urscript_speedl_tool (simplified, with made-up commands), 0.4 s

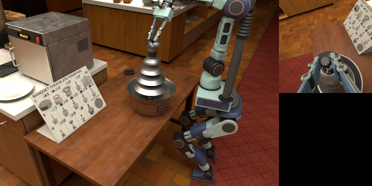R 84 438 1255, -38 72 -58, -84 0 54, 26. Base. Camera 923, 1 54 84, 100 -1 0

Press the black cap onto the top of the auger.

speedl(in_tool([-0.005, 0.001, 0.006, 0.00, 0.00, 0.00]), a=5)
rq_move(232)
set_base([0.000, 0.000, 0.000])
